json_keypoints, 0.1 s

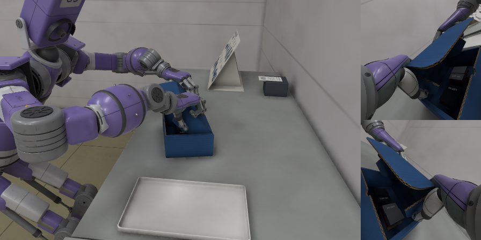R 597 -72 902, 34 33 -88, 64 61 47, 58, tips 15 10 125, 24 85 126, 6 83 125, -10 40 66. L 578 108 902, 40 -24 -88, -75 47 -47, 46, tips 15 -19 124, 24 -83 125, 6 -77 125, -10 -40 62. Base. Camera 579 -956 1300, -2 91 -41, 100 3 1
{"right": {"points": [556.6, -112.0, 1007.9, 572.1, -96.4, 883.6, 622.0, -48.5, 920.5], "thumb": [15.4, 10.5, 124.9], "index": [24.1, 85.1, 125.7], "middle": [6.0, 82.7, 125.2], "ring": [-9.9, 40.1, 65.6]}, "left": {"points": [529.7, 136.8, 1008.1, 552.7, 123.1, 886.5, 602.4, 92.1, 917.4], "thumb": [15.1, -18.7, 124.0], "index": [23.6, -82.8, 125.4], "middle": [6.4, -77.0, 124.7], "ring": [-9.9, -40.0, 62.1]}, "base": [0.0, 0.0, 0.000]}

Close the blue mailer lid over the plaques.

{"right": {"points": [556.9, -112.9, 1007.9, 578.3, -91.8, 887.9, 616.5, -55.1, 916.2], "thumb": [16.4, 24.5, 122.9], "index": [23.1, 78.1, 124.7], "middle": [6.0, 76.7, 124.2], "ring": [-9.9, 40.1, 62.7]}, "left": {"points": [529.1, 138.6, 1008.1, 558.2, 121.2, 890.3, 595.6, 97.8, 913.6], "thumb": [15.1, -19.7, 124.0], "index": [23.6, -77.8, 125.4], "middle": [6.4, -74.7, 124.5], "ring": [-9.9, -40.0, 60.7]}, "base": [-0.1, 0.1, 0.000]}
